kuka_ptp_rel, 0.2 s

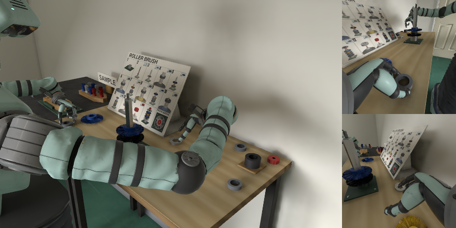R joints 68 54 -39 74 139 -84 16, 587 -156 92, -45 46 -77, 72 69 0, 42, tips 13 2 105, 13 76 106, 6 37 62. L joints 11 75 -3 93 152 -87 -4, 409 366 13, -42 -49 -76, -77 64 0, 25, tips 13 -12 104, 12 -62 105, 5 -37 57. Torso joints 156. Base. Camera -31 -766 537, 63 67 -39, 73 -68 0

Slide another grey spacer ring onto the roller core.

R: PTP_REL {A1 -1.71, A2 2.53, A3 1.19, A4 -3.64, A5 1.05, A6 0.53, A7 -2.36}
R: GRIP(42.3)
L: PTP_REL {A1 -0.17, A2 1.15, A3 0.80, A4 1.09, A5 0.78, A6 0.19, A7 1.05}
L: GRIP(9.6)
